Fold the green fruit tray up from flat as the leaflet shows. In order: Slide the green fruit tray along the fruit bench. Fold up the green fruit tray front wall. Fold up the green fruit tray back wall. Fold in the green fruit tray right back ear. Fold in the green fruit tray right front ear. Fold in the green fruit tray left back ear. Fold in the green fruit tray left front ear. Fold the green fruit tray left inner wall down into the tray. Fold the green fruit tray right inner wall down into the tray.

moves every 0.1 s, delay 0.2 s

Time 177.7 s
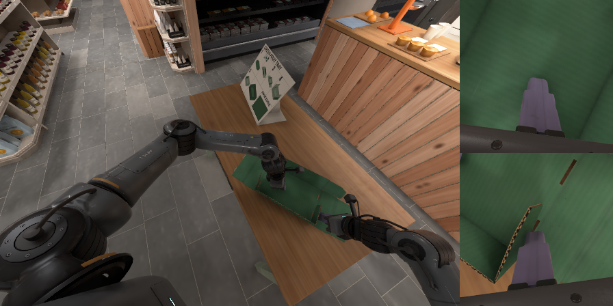C557 R590668282484591539598511514000e605600183 L563674312541590488472499404000e462596326

R480504502500503502500
R483503499500503501500
R488501498499503501500
R496500499
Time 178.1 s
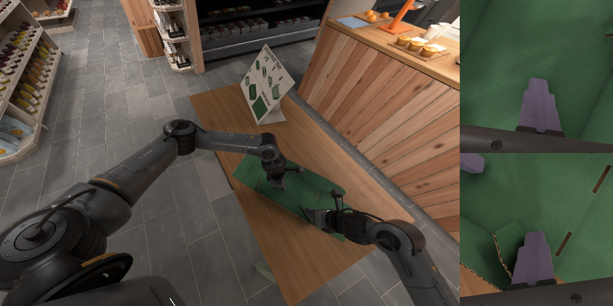C557 R580670284484591539599513508000e604603185 L563674312541590488472499404000e462596326

R507500501500502501500
R517500500500502501500
R524499496499502501500 L499510501
R527499492499503502500
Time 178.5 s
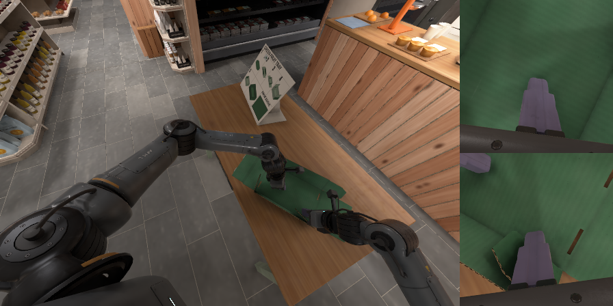C557 R581670285484591539599515505000e604602185 L563674312541590488472499404000e462596326

R528499485500503501500
R528496482500503501500
R527490495500505499500
R527484514501507497500
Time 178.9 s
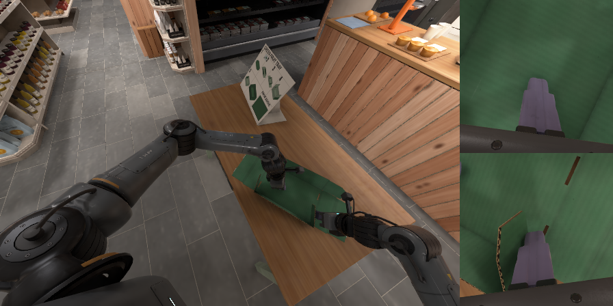C557 R592669280484591539599516501000e606600179 L563674312541590488472499404000e462596326

R528480526502508495500
R533479528501509494500
R534480530501510494500
R533483533502510494500
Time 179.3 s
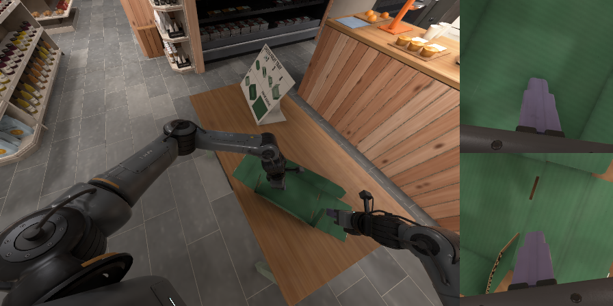C557 R605662287493590542599512491000e606596186 L563674312541590488472499404000e462596326

R530488536502509494500
R529493539502509494500
R528497541502508495500
R526500540501507496500
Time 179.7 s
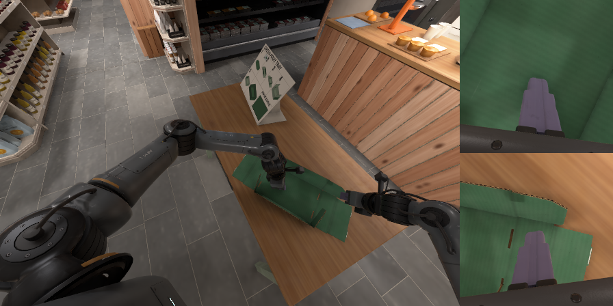C557 R621655304508589544597503475000e603591200 L563674312541590488472499404000e462596326

R521508533
R516518526
R511523517
R505526507
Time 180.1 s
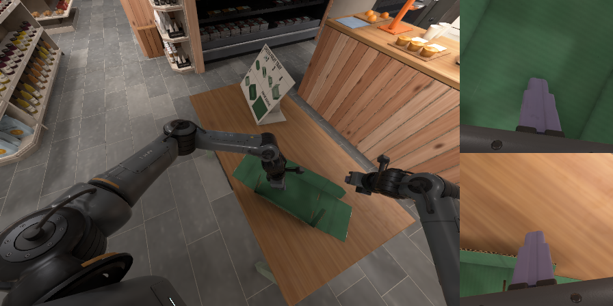C557 R629657318514589544595501469000e592587220 L563674312541590488472499404000e462596326

R503523498
R506513492
R504504488
R495501480500500501500
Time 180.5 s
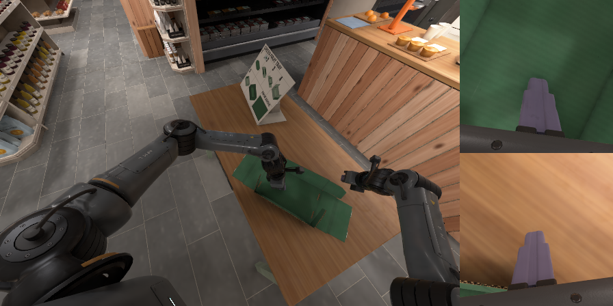C557 R632667320514589544595500469000e587589225 L563674312541590488472499404000e462596326

R487501473500501502500e530508456
R483500469500501503500e526506456
R479500468499500504500e519509459
R467505468498500505500
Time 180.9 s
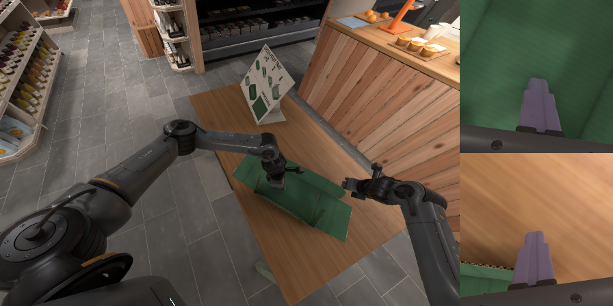C557 R629667311513588545595502468000e599592208 L563674312541590488472499404000e462596326

R454508473497500506500
R452505487498500507500
R457504501499500507500
R464505509498500506500
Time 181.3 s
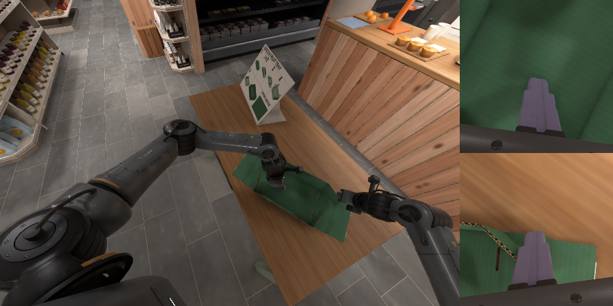C557 R612667299506590543594509468000e603597196 L563674312541590488473500404000e462596326

R471505514498500506500
R478505518499500507500
R483505521499500507500
R489504522499501506500
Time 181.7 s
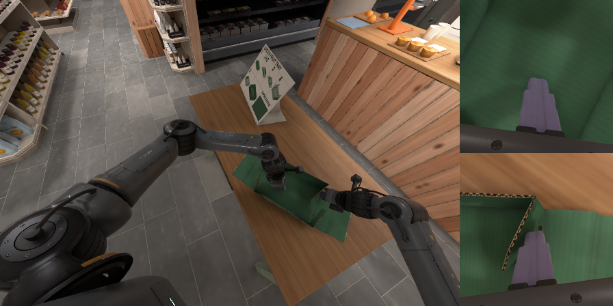C557 R601668304499591541593516467000e599599203 L563674312541590488473500404000e462596325

R494502519499501505500
R498501511499500504500
R500500503499500503500
R502500491499501504500
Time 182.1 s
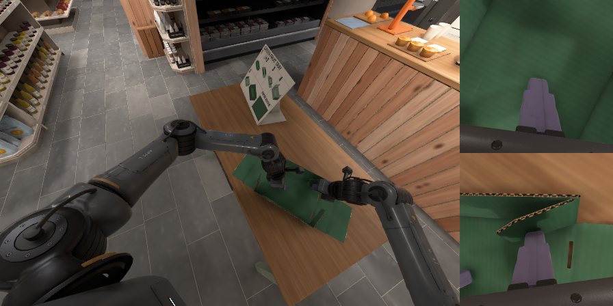C557 R596670312492591540591523466000e594598213 L563674312541590488473500404000e462596325

R504500480499501504500
R511501472499500505500
R518500472499500505500
R523499478499501505500
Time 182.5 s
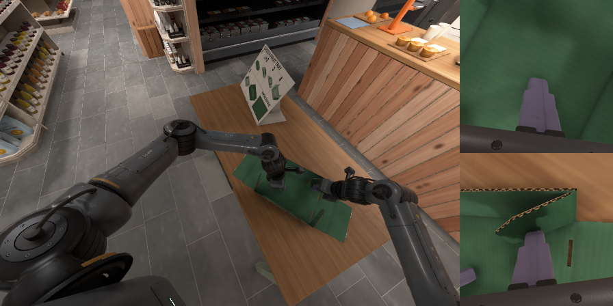C557 R598669308487591538589528465000e597598208 L563674312541590488473500404000e462596325

R526499483499501504500
R528499477498503498500
R530500466497505490500
R532502458497507486500
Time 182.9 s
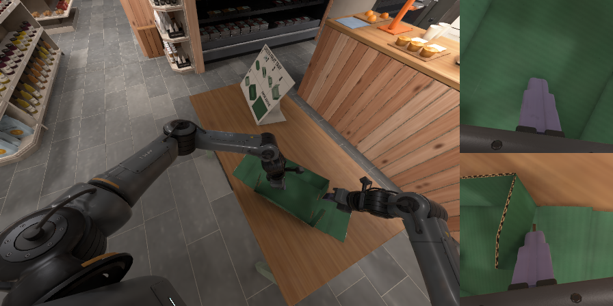C557 R609669299482591537587532463000e601596201 L563674312541590488472500404000e462597325

R533502456497508485500
R533502456497508484500
R532501459497507485500
R525502467497506489500
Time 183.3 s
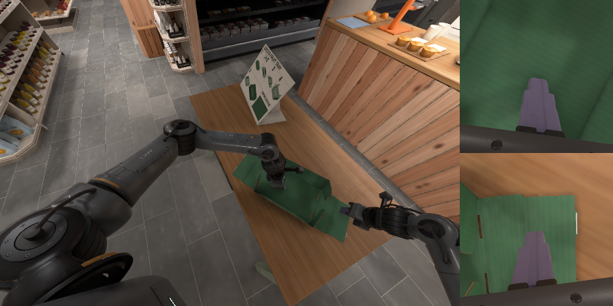C557 R623669281506594534587512453000e607596183 L563674312541590488473500404000e462596326

R518501477498504492500
R509501488499502496500
hold
hold
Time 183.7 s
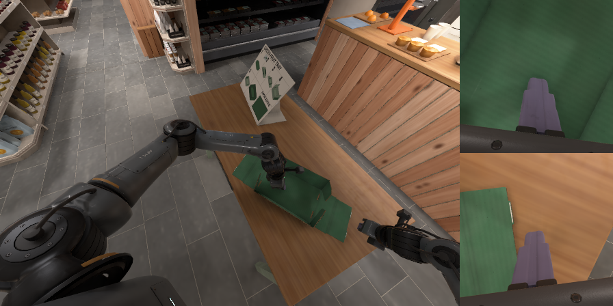C557 R633669268523593530584497446000e608595175 L563674312541590488473500404000e462596326

hold
hold
R499500498
R499501497
hold
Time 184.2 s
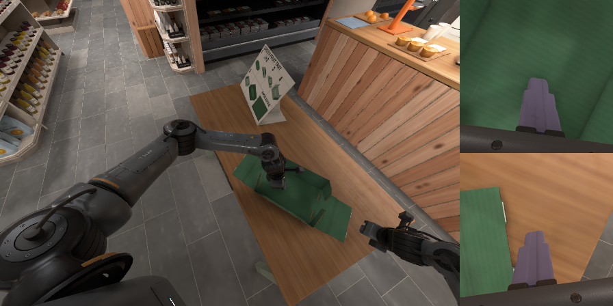C557 R633669268523593530584497446000e608595175 L563674312541590488473500404000e462596325

hold
hold
R500501499500500499540
R501503498500500499540
R502504497500501500540
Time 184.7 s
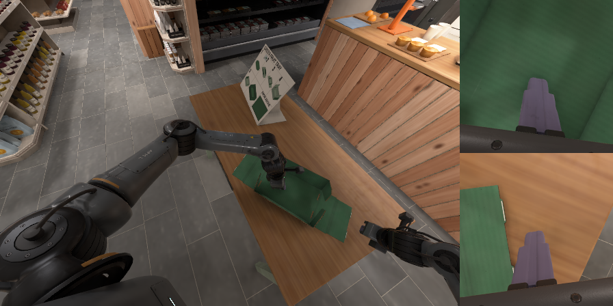C557 R633670268523593530584496446000e608595174 L563674312541590488473500404000e462596325

R503504496500501500540
R503505496500501500540
R503506496500501500540
R502505496500500500540
